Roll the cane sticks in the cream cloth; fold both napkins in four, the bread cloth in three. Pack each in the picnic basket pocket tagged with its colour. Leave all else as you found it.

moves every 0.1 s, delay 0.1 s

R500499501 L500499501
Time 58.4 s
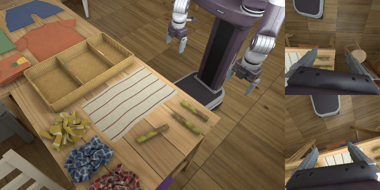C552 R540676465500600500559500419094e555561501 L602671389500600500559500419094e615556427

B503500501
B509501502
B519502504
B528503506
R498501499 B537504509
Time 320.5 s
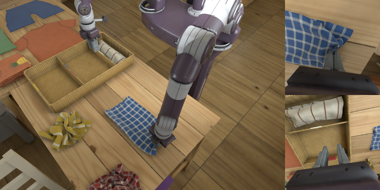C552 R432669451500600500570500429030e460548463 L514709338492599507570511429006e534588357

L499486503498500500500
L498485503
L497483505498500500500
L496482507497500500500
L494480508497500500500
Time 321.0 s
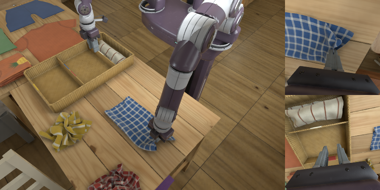C552 R432669451500600500570500429030e460548463 L512701340492600503570508429002e534581360

L493479509497500500500
L492479510497500500500
L491480512496500499500
L490482513495500499500
L488483514495500499500
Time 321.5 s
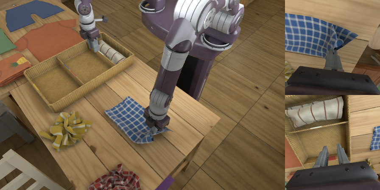C552 R432669451500600500570500429030e459548463 L508690345493600496570502429002e531570367

L487484514494500498500
L487484514494500498500
L489486514495499498500
L491488512495499498500
L493491509
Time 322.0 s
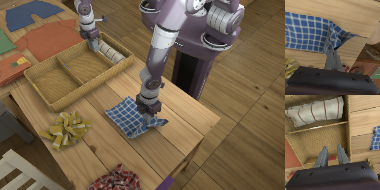C552 R432669451500600500570500429030e459548463 L501682352497599486570492429002e527563379

L496494506498500500500
L499497503
hold
hold
hold
hold
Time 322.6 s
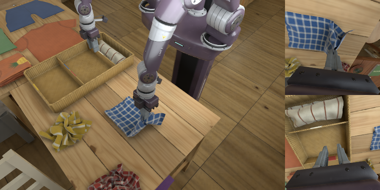C552 R432669451500600500570500429030e459548463 L499680354497598483570490429002e527562383

L499499502499500499500
L496499505498500499500
L493499509496500499500
L490499513495500499500
L487498516494500498500
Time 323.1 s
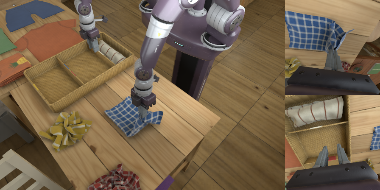C552 R432669451500600500570500429030e459548463 L496680357499598479570486430002e526562386

L485498518493500497500
L484500519493500497500
L484503519493499498500
L485506518493499498500
L485508517493500497500
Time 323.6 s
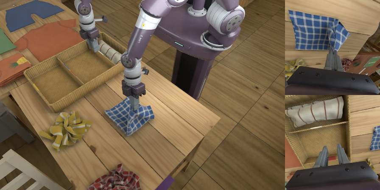C552 R432669451500600500570500429030e459548463 L487681366504594467570473433002e521567397

L486509517494500497500
L486509517494500497500
L486510516495500497500
L487512515495500497500
L488513513495500498500
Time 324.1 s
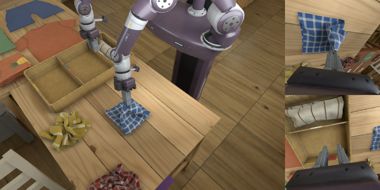C552 R432669451500600500570500429030e459548463 L479686375511589457568461437002e513576406

L490513512496500498500
L491514511496500498500
L492515511496500497500
L492515510497500498500
L492514509498500498500
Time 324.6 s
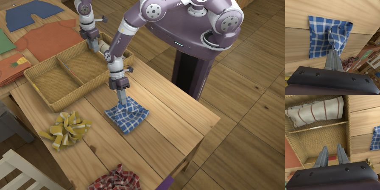C552 R432669451500600500570500429030e460548463 L473694381516585450566453441002e506588413

L494513508498500499500
L495512507
L497511505499500500500
L498509503
L499506502
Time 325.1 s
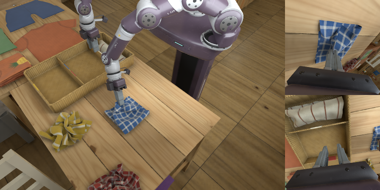C552 R432669451500600500570500429030e460548463 L470701385518583447565450443002e503598416

L500503501
hold
hold
L501499500
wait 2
L500500501
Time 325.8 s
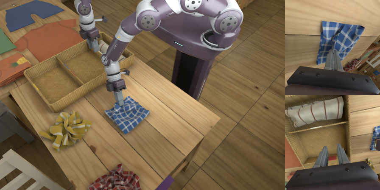C552 R432669451500600500570500429030e460548463 L469703385518583447565450443002e502601416

L499502502
L498503503
L497504504
L497504504e494504502
L498503502e494502501
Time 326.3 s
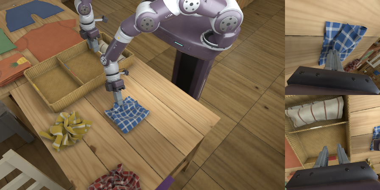C552 R432669451500600500570500429030e460548463 L467705386518583447565450443002e502603417

L500501501
hold
hold
L501499500
hold
L501499500500500500515
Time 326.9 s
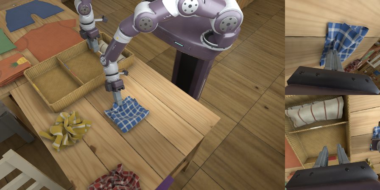C552 R432669451500600500570500429030e460548463 L467705387518583447565450443002e500603417

L501499500500500500505
hold
L501499500500500500510
hold
hold
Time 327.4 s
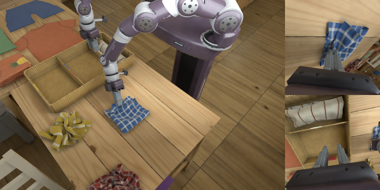C552 R432669451500600500570500429030e460548463 L467705387518583447565450443014e500603418

L501499500500500500510
hold
L500500501500500500506
L499499502
L498499503
